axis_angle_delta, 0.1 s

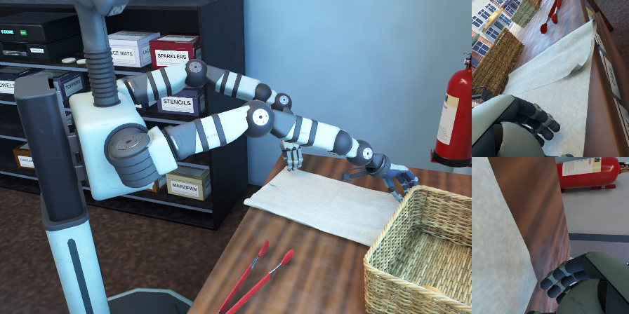R 754 -373 25, 24 -54 -81, 94 32 7, 28, tips 12 19 105, 17 59 105, 3 60 105, -11 60 102. L 568 -60 24, 0 -7 -100, 19 98 -7, 28, tips 12 -19 105, 17 -60 105, 4 -60 105, -11 -60 102. Camera -61 -1083 673, 36 81 -46, 91 -42 -4

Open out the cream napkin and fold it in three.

right position: 0.1 0.0 -0.8; rotation: -0.56 0.67 0.48 1.3; gripper: 2.8; thumb: 0.0 0.0 0.0; index: 0.0 -0.1 0.0; middle: 0.0 0.0 0.0; ring: 0.0 0.0 0.0
left position: 0.1 -0.3 -0.7; rotation: 0.95 -0.31 0.04 0.7; thumb: 0.0 0.0 0.0; index: 0.0 0.0 0.0; middle: 0.0 0.0 0.0; ring: 0.0 0.0 0.0
